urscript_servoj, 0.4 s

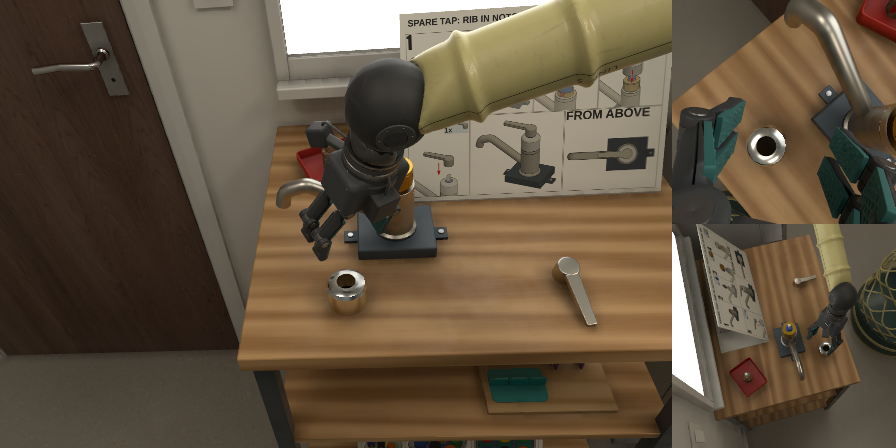R joints 125 21 61 104 102 57 64, 757 64 964, 33 13 -94, 23 -97 -6, 80. Torso joints 505. Camera 272 209 1450, 70 -19 -69, -33 -94 -7
servoj([2.1862, 0.3729, 1.0608, 1.8133, 1.7833, 0.9931, 1.1199])
rq_move(73)
set_torso([0.505])

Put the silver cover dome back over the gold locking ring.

servoj([2.1560, 0.3536, 1.0287, 1.8747, 1.6425, 0.9079, 1.0588])
